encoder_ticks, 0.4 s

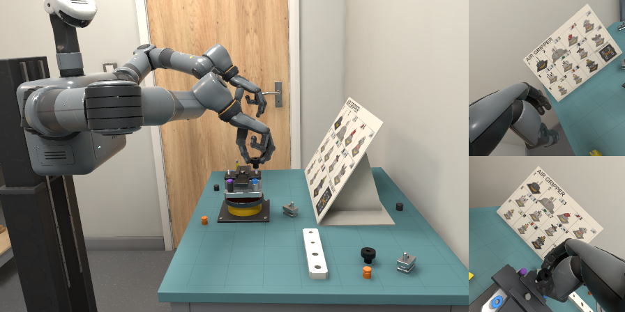R joints 83 60 -79 126 54 -74 81, 543 -30 159, 1 -2 -100, 99 17 1, 21, tips 17 27 123, 25 66 124, 6 64 125, -14 43 57. L joints 61 109 -53 137 78 -58 56, 515 289 224, 0 0 -100, -100 1 0, 41, tips 17 -18 124, 26 -76 125, 6 -76 125, -13 -40 66. Torso joints 628. Base. Camera 596 -1046 467, -10 95 -28, 99 9 -6
2992,2730,1150,3485,2661,1210,2974,21,17,27,123,25,66,124,6,64,125,-14,43,57,2737,3284,1446,3605,2931,1386,2684,41,17,-18,124,26,-76,125,6,-76,125,-13,-40,66,628,0,0,2048

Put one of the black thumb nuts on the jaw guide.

2983,2725,1143,3484,2646,1215,2978,6,19,47,117,24,56,121,6,55,121,-13,43,57,2737,3284,1446,3606,2931,1386,2684,41,17,-18,124,26,-75,125,6,-76,125,-13,-40,66,628,0,0,2048
